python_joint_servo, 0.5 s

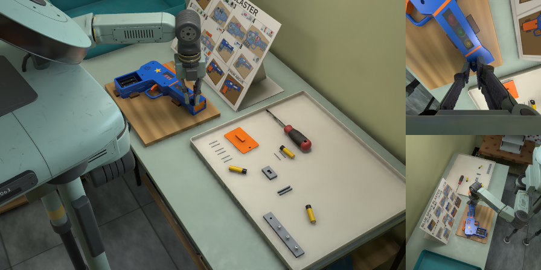R joints -86 108 79 121 69 90 -95, 591 149 77, 0 1 -100, 85 -53 0, 14. Torso joints 554. Base. Camera -41 -734 1004, 43 56 -71, 78 -62 -3
arm.servo_j([-1.505, 1.893, 1.377, 2.115, 1.200, 1.567, -1.658])
arm.gripper.move(0.014)
torso.move(0.554)
base.move(0.000, 0.000, 0.000)

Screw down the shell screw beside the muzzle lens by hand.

arm.servo_j([-1.489, 1.883, 1.381, 2.103, 1.207, 1.573, -2.331])
arm.gripper.move(0.000)
torso.move(0.555)
